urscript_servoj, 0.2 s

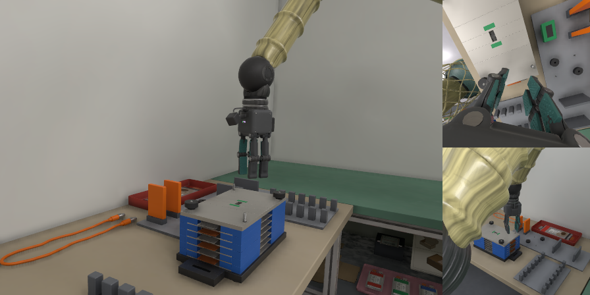R joints 125 15 26 105 -54 -38 13, 717 -119 985, -1 0 -100, 62 -78 -1, 40. Torso joints 774. Base. Camera 596 612 1130, 27 -96 -13, -96 -27 3
servoj([2.1792, 0.2696, 0.4562, 1.8399, -0.9391, -0.6594, 0.2249])
rq_move(163)
set_torso([0.774])
set_base([0.000, 0.000, 0.0000])

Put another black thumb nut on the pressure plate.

servoj([2.1079, 0.3413, 0.5248, 1.7205, -0.9795, -0.7694, -0.0683])
set_base([0.000, 0.000, 0.0001])
